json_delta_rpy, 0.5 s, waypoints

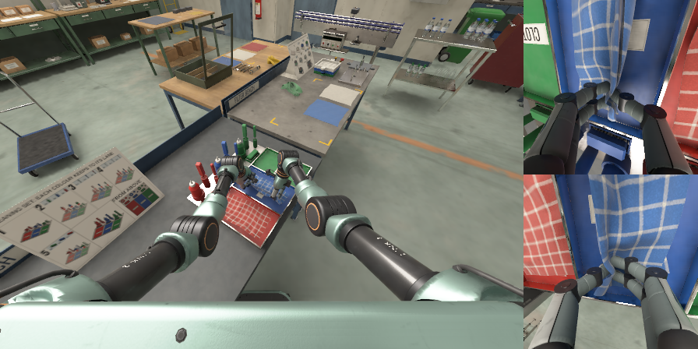R 566 -69 34, -18 16 -97, 81 -53 -24, 0, tips 0 -8 145, 12 8 145, -12 7 145. L 649 62 38, 28 -23 -93, -78 51 -36, 0, tips 0 7 144, 12 -8 145, -12 -7 145. Base. Head 0 52. Camera 131 0 774, 61 0 -79, 0 -100 0

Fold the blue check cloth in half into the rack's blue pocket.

{"right": {"position": {"x": -3.3, "y": 0.4, "z": 2.5}, "rotation": {"roll": 0.5, "pitch": -0.4, "yaw": 0.0}, "grip": 0.45, "thumb": {"thumb_x": 0.0, "thumb_y": -27.8, "thumb_z": 0.7}, "index": {"index_x": 0.0, "index_y": 26.4, "index_z": 1.5}, "middle": {"middle_x": 0.0, "middle_y": 27.8, "middle_z": 1.3}}, "left": {"position": {"x": -0.8, "y": 1.4, "z": 3.1}, "rotation": {"roll": 1.8, "pitch": 3.3, "yaw": -0.5}, "grip": 0.44, "thumb": {"thumb_x": 0.0, "thumb_y": 28.4, "thumb_z": 1.0}, "index": {"index_x": 0.0, "index_y": -27.2, "index_z": 1.5}, "middle": {"middle_x": 0.0, "middle_y": -28.1, "middle_z": 1.6}}, "base": {"forward": 0.1, "left": 0.1, "turn_left": 0.0}, "head": {"pan": 0.0, "tilt": 0.1}}
